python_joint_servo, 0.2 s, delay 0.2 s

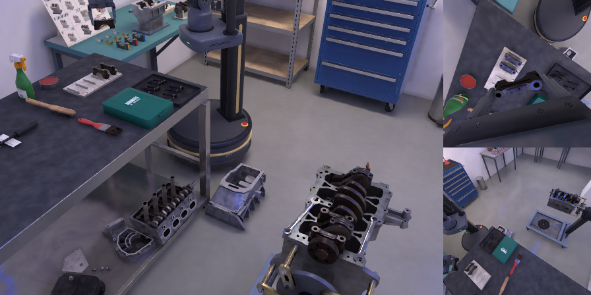R joints -14 52 36 0 93 -65, 647 149 1094, 0 0 -100, -98 19 0, 95. Torso joints 530. Base. Camera 1125 2224 1864, -39 -70 -60, -88 47 2
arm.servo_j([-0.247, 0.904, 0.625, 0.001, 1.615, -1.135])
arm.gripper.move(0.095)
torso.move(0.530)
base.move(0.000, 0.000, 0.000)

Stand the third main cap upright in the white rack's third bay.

arm.servo_j([-0.248, 0.895, 0.633, 0.000, 1.614, -1.134])
arm.gripper.move(0.085)
base.move(0.088, 0.011, 0.030)
